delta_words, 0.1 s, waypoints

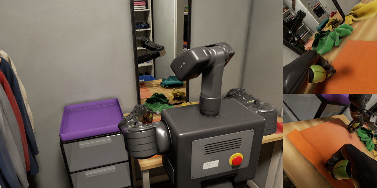R 119 761 986, -1 100 1, -54 -1 84, 0, tips 14 45 123, 20 52 126, 4 47 124, -13 47 122, -27 49 109. L 15 764 1288, 7 97 24, -29 25 -93, 0, tips 14 -49 123, 22 -50 126, 5 -46 125, -12 -47 122, -28 -49 109. Base. Camera 1580, -2 40 92, 100 6 0

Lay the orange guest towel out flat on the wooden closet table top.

R right 5 down 6 near 20 tipnear 1 cw 1 tipright 1 open 1t503513495i500488495m501498498r500500500l500500500 L left 1 down 5 near 2 tipaway 0 open 1t505468482i496522489m500509495r500500500l500500500 B500500500
